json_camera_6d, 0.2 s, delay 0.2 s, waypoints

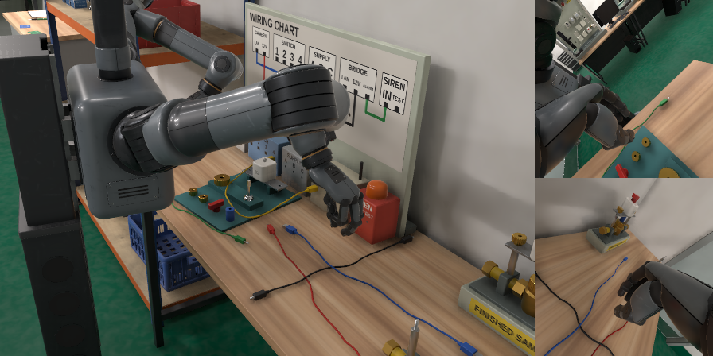R 155 97 1149, -1 89 46, 71 33 -63, 17, tips 16 30 124, 25 63 125, 6 64 125, -13 40 66. L -214 -109 1486, -1 89 45, 93 -16 34, 25, tips 17 -26 123, 25 -68 125, 6 -67 124, -13 -40 67. Base. Camera 747, 2 -89 -45
{"right": {"position": [0.155, 0.097, 1.149], "rotation": [0.709, -0.320, 0.629, 0.705, 0.330, -0.627], "gripper": 0.017, "thumb": [0.016, 0.030, 0.124], "index": [0.025, 0.063, 0.125], "middle": [0.006, 0.064, 0.125], "ring": [-0.013, 0.040, 0.066]}, "left": {"position": [-0.214, -0.109, 1.486], "rotation": [-0.369, -0.424, 0.827, 0.929, -0.155, 0.336], "gripper": 0.025, "thumb": [0.017, -0.026, 0.123], "index": [0.025, -0.068, 0.125], "middle": [0.006, -0.067, 0.124], "ring": [-0.013, -0.040, 0.067]}, "base": [0.000, 0.000, 0.000]}

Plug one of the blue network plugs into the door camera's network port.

{"right": {"position": [0.169, 0.105, 1.144], "rotation": [0.880, -0.217, 0.423, 0.475, 0.398, -0.785], "gripper": 0.018, "thumb": [0.016, 0.029, 0.124], "index": [0.025, 0.063, 0.125], "middle": [0.006, 0.064, 0.125], "ring": [-0.013, 0.040, 0.066]}, "left": {"position": [-0.189, -0.099, 1.474], "rotation": [-0.369, -0.424, 0.827, 0.929, -0.155, 0.336], "gripper": 0.026, "thumb": [0.017, -0.026, 0.123], "index": [0.025, -0.068, 0.125], "middle": [0.006, -0.068, 0.125], "ring": [-0.013, -0.040, 0.067]}, "base": [0.000, 0.000, 0.000]}
